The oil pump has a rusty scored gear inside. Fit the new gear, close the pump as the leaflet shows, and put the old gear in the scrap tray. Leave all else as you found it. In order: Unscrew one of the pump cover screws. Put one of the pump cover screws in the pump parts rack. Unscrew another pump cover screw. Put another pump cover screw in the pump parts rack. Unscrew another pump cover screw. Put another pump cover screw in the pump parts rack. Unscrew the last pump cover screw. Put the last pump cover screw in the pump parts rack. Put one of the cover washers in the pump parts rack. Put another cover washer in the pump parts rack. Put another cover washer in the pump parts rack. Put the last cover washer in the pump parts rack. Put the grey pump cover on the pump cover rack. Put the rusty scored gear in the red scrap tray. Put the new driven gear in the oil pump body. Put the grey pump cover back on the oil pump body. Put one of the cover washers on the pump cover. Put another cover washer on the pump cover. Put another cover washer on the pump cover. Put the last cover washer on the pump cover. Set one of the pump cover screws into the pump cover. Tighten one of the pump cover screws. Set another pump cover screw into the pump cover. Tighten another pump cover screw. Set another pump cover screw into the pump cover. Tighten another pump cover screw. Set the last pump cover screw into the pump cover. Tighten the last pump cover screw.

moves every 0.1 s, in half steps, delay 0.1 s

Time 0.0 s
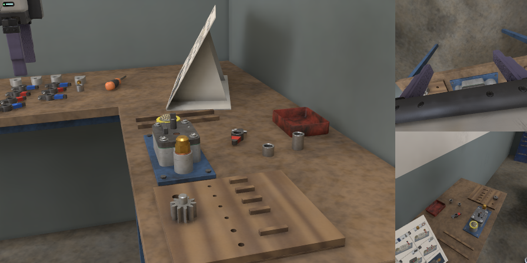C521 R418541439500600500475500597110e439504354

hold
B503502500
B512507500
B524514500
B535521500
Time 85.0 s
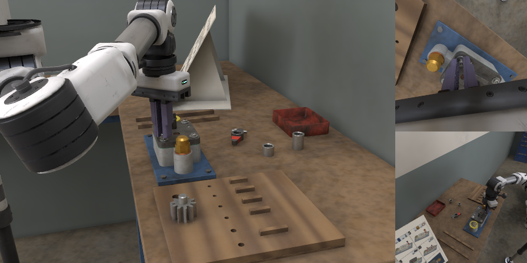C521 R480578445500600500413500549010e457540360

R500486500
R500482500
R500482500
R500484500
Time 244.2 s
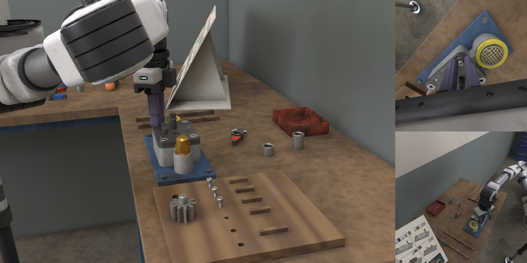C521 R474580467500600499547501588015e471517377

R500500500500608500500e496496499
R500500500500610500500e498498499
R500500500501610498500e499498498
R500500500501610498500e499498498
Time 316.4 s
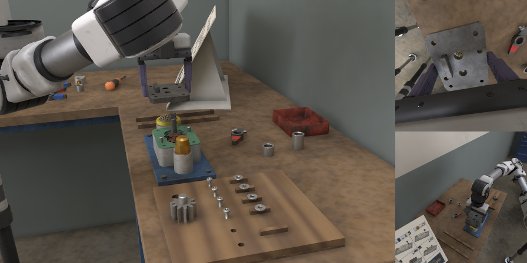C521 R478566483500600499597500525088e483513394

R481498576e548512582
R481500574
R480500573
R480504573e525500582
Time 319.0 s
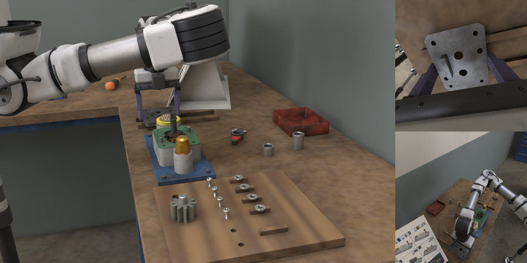C521 R469593515500600500597500525088e500526431

hold
R500496500
R500498500
hold
hold
R500502500500500500514
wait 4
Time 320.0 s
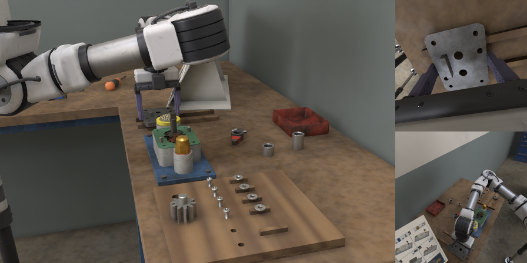C521 R469593515500600500597500525092e500527431

hold
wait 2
R500492500
R500480500
R502464499
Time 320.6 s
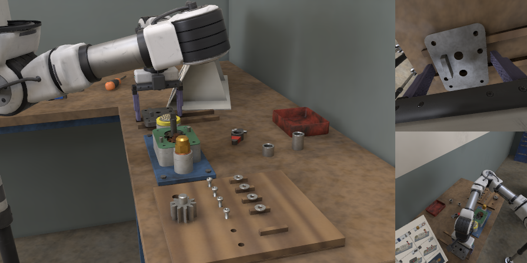C521 R469593515500600500597500525102e500526431

R502452499
R501448498
R499450498
R502450494500494500500
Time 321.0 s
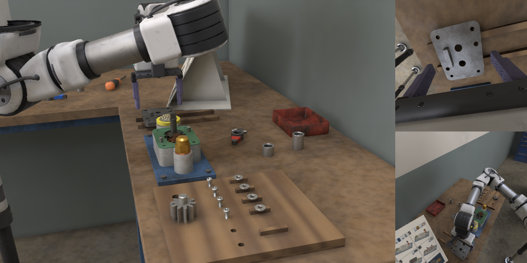C521 R469583515500600500597500525102e498522430

R503450488500486500500
R503454480500476500500
R506460472500468500500
R510468465500464500500
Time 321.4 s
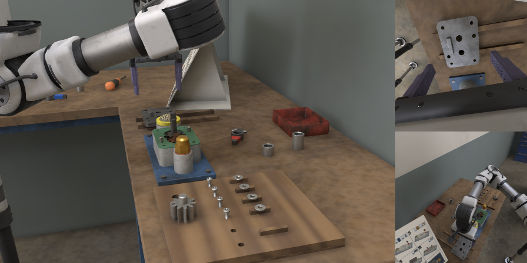C521 R470573513500600500594500534102e497519427

R512474458499464502500
R513482454498464501500
R513486454498466499500
R513490452500466500500
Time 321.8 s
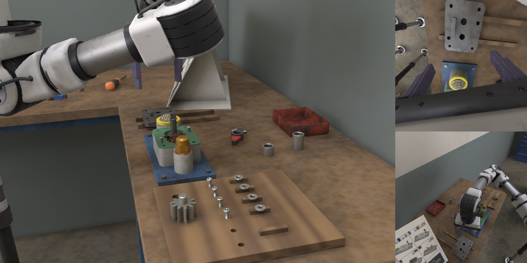C521 R472567504500600500582500558102e496521418

R514492450500464500500e488510445
R515494448500464500500e481496443
R512496449498464499500e478498444
R514498450500464500500e476500444
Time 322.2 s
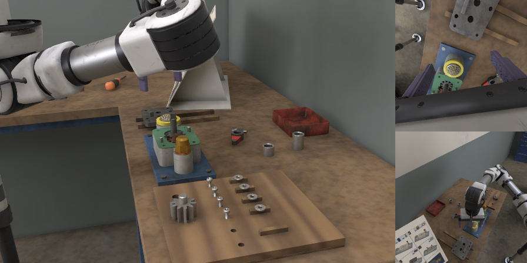C521 R475565492500600500562500579102e492523404

R515498448500464500500e472498442
R515498448500464500500e474504445
R514500450498464499500e473506449
R515500452498466499500e466496449
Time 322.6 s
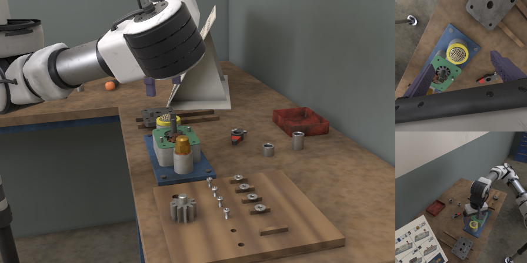C521 R477565482500600500541500591102e488524394

R514500450500466500500e461490447
R514504450499464502500e459494447
R514506450499464502500e464508450
R514506450500464500500e465512455
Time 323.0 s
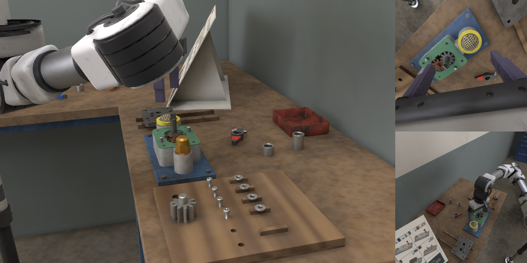C521 R481565472500600500516500599102e480523383

R516502450500464500500e459500453
R513506452498464499500e456494457
R513510454498466499500e457496461
R512514458500472500500e464510465
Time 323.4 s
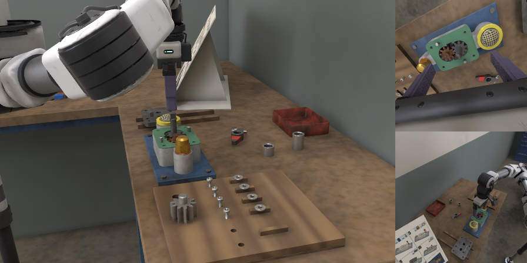C521 R483566461500600500490500599102e471524373

R511516461500480500500
R507516475
R504510487
hold
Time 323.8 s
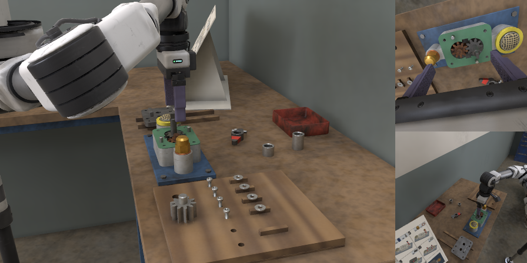C521 R485570454500600500475500597102e465527367

hold
hold
R500502500500500500460
R500504500500500500460
R501504498500500500460
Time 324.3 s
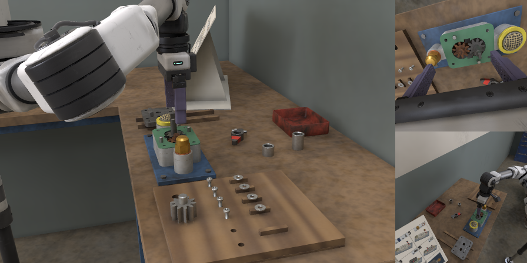C521 R486570453500600500475500597102e465528367

hold
R500502500
R500504500500500500460
R500504500500500500460
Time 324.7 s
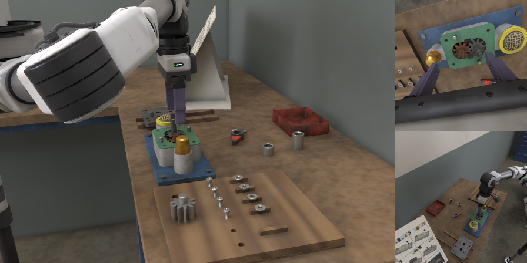C521 R486571453500600500475500597078e464528367

R498504499500500500460
R498506499500500500460
R500508500
R499512502
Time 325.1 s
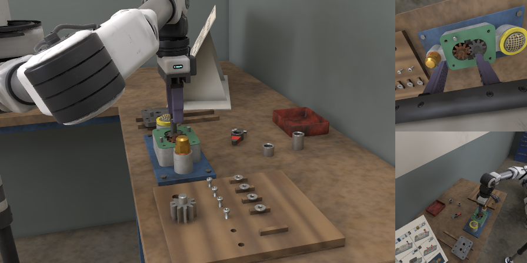C521 R485572453500600500475500597038e464529366

R499514502
R500518500
R500524500
R500526500
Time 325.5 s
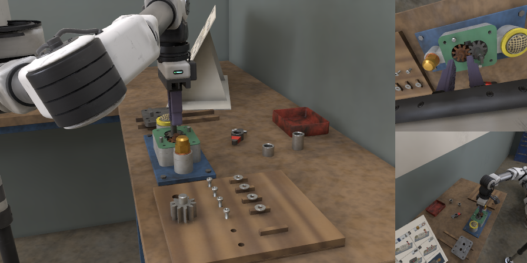C521 R485575453500600500475500597022e465530366

R502528501
R500526500
R500522500
R500516500
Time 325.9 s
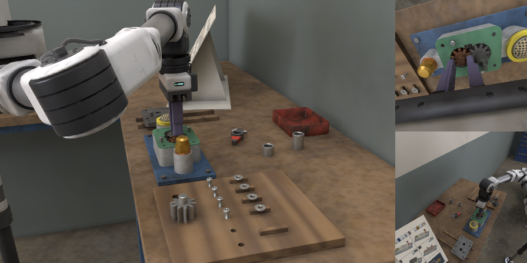C521 R486581453500600500475500597022e465533366

R500512500
hold
hold
hold
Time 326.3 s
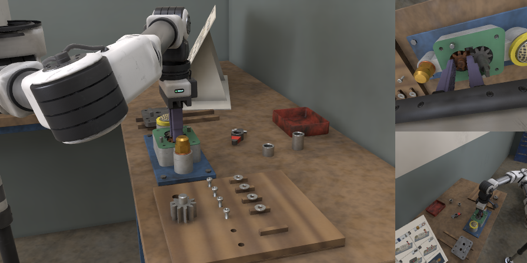C521 R485583453500600500475500597022e465534366

R501500498500500500478
hold
R502502501
hold
hold
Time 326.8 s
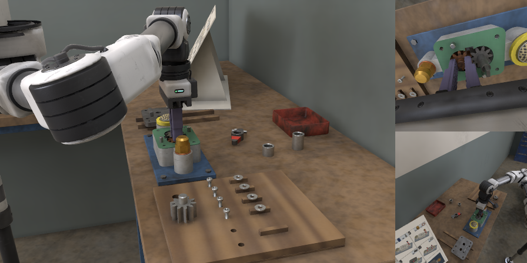C521 R486583453500600500475500597014e465535366

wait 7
R500498500
R500494500
R500492500
R500490500
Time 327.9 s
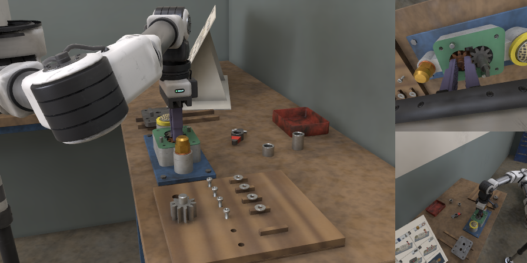C521 R486583453500600500475500597013e465534366

R500492500
R498492499
R498492499
R500492500
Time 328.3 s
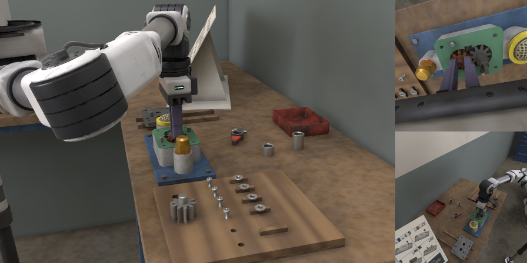C521 R485581453500600500475500597013e465533366

hold
hold
hold
R500492500
R500484500
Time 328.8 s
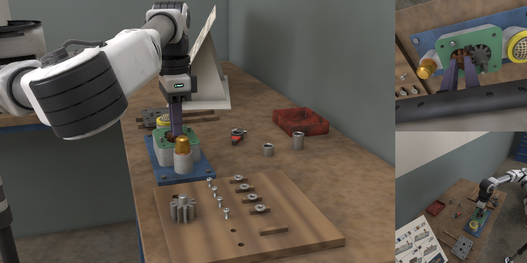C521 R485580453500600500475500597013e465533366

R498480499
R498478499
R502480499
R502480499
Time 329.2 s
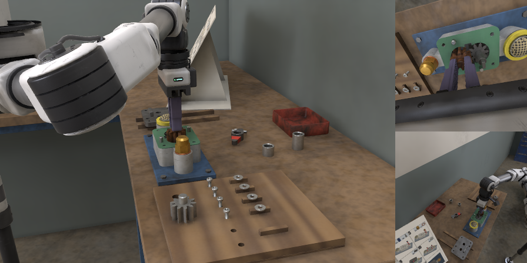C521 R485576453500600500475500597013e465531366

R502480501
R502480501
R500482500
R500482500
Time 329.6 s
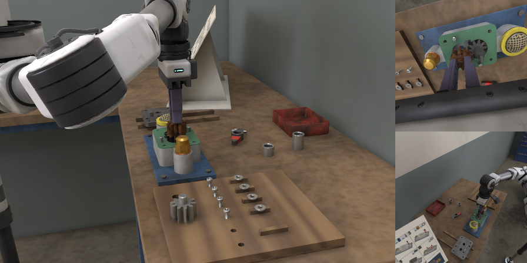C521 R486573453500600500475500597013e465530367

R500480500
R500482500
hold
hold
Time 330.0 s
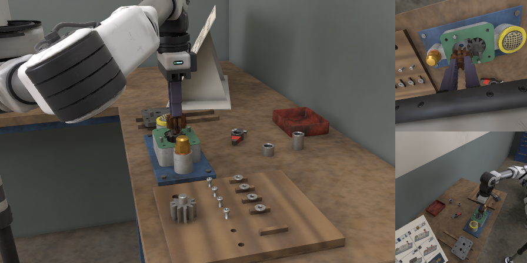C521 R486569453500600500475500597013e465528367

R500498500
hold
R502498501
R508496502
R513492504
R524488511
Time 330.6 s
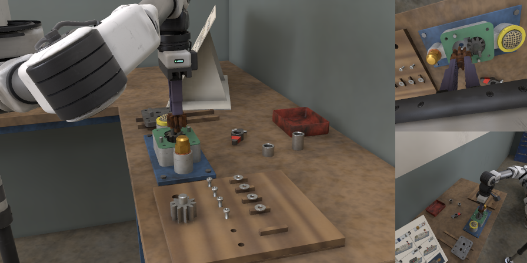C521 R486569453500600500475500597013e465528367

R536484518
R551484527e531482531
R561484534e537482539
R569488544e544486550
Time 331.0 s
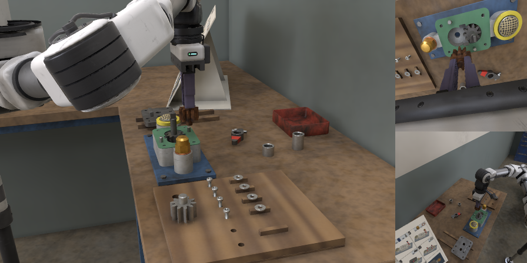C521 R494566456500600500475500597013e470525372

R575492550e546490557
R579496551e548494559
R579500551e545496560
R579502553
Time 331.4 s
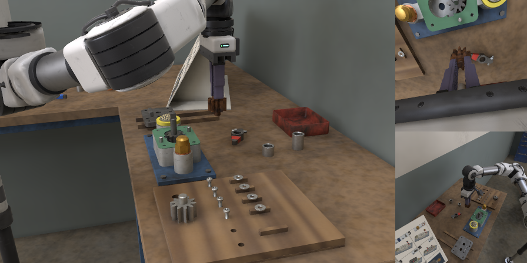C521 R512564467499600500475500597013e482523386

R581502554
R581500554
R580502556
R578504557
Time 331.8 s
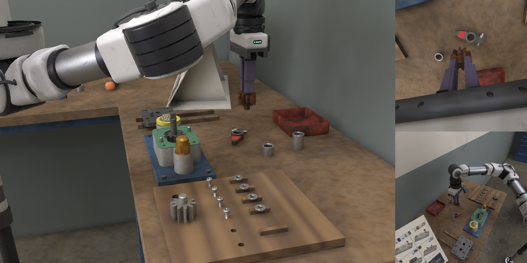C521 R527565477499600500475500597013e489523397

R578508557
R578510555
R578512555
R575520552
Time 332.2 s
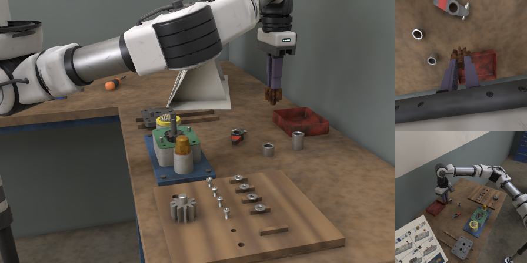C521 R545567490499600500475500597013e497525419

R566530546
R548544530
R527556516
R510552507
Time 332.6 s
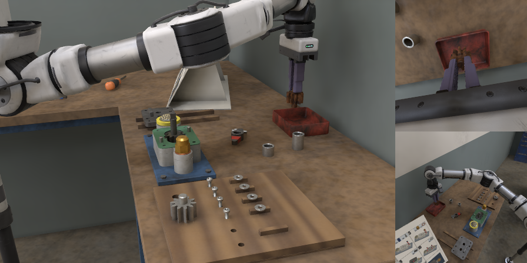C521 R558575498499600500475500597013e500530430

R501542504
R499524502
R500512500
hold
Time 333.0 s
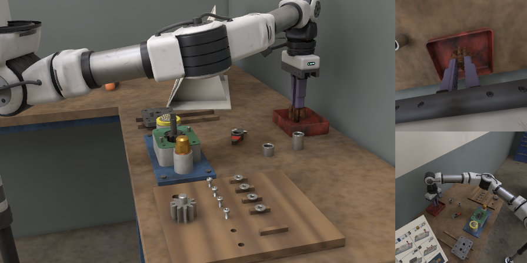C521 R558582499500600500475500597013e501533430

R498500499
hold
hold
R500502500
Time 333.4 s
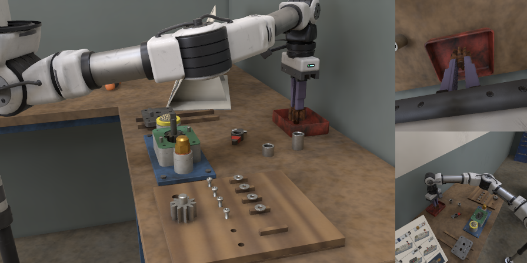C521 R558583499500600500475500597013e501533430

R502506501
R502508501
R502508501
R502508501
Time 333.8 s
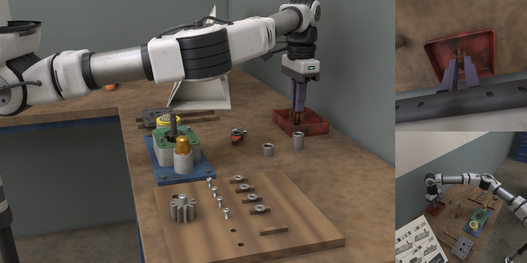C521 R559585499500600500475500597013e501534430

R504506501
R502506501
R502506501
hold
hold
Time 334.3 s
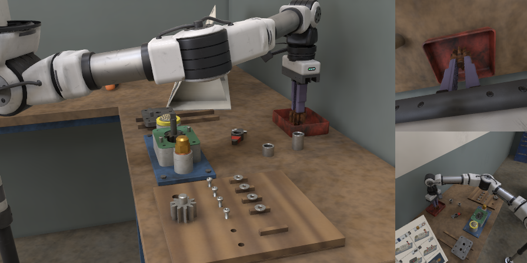C521 R559585499500600500475500597013e501534430

R500506500500500500515
R500504500500500500510
hold
hold
hold
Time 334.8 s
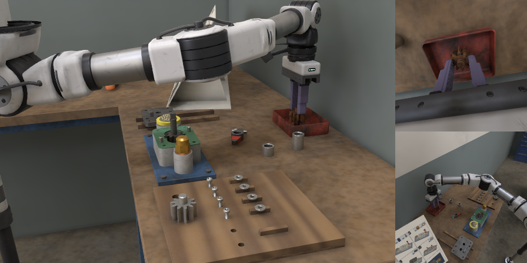C521 R559586499500600500475500597026e501535430

hold
hold
R502488501
R502476501
R501462498
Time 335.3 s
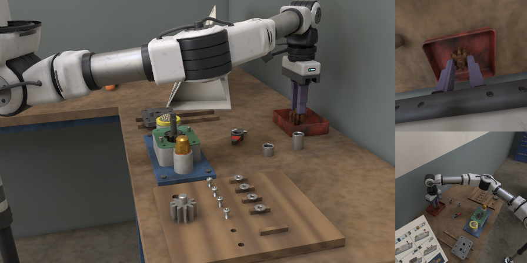C521 R559585499500600500475500597023e501534430

R499454496
R490444483
R477440464
R463454440500502500500
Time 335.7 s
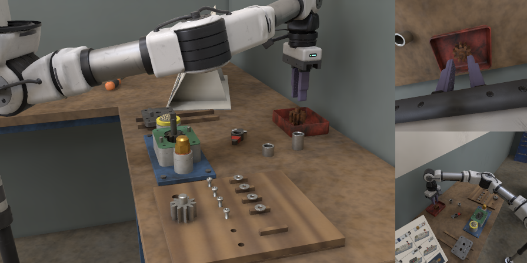C521 R558574496500600500475500597023e499528427

R453472423500504500500
R448488413500506500500
R446494410499508502500
R444498410499508502500
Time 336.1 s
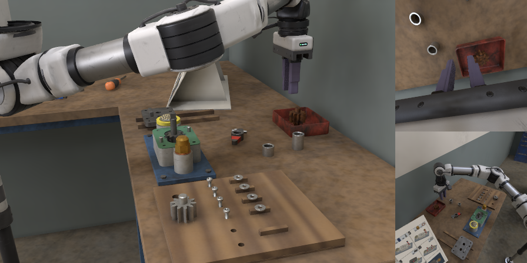C521 R548568480501600500478500598023e493525406

R444498412499508502500
R444502412499508502500
R448504413499510502500
R450504411499510502500
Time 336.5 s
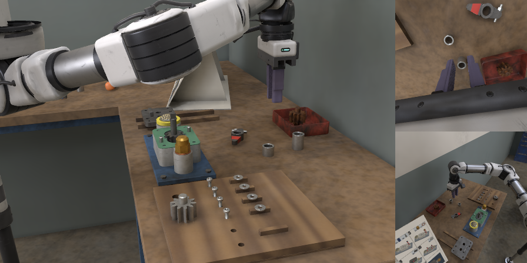C521 R536568462501600500484500599023e483525387

R448504411499508502500
R448504413499508502500
R447504415500510500500
R447504415500510500500
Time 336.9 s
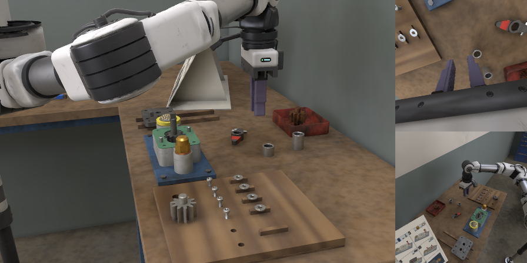C521 R526569446500600500490500599023e473526374

R446502412499508502500e410478437
R445502414499508502500e404472444
R443502415499510502500e404490448
R443502415499510502500
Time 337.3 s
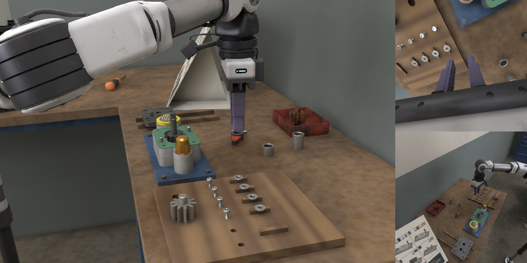C521 R514569428501600500496501600023e454524361

R446502412500508500500
R446504410500508500500
R446508410499508502500
R448516413499506502500e398504480
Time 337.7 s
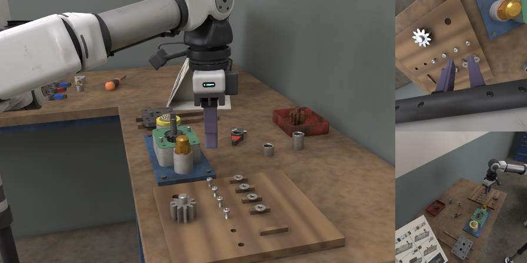C521 R502570409501600500503500600023e433527352

R452526420500504500500e399490488
R467542441e429502493
R482554466499502502500
R496554486
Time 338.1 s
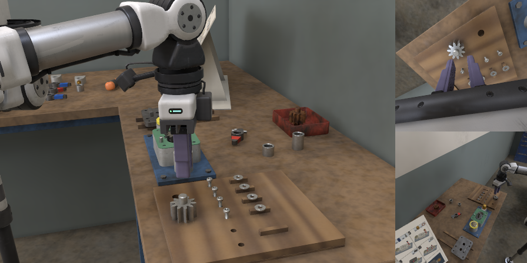C521 R492575393501600500506500600023e414528349

R499542496
R500526500
R500512500
R500504500
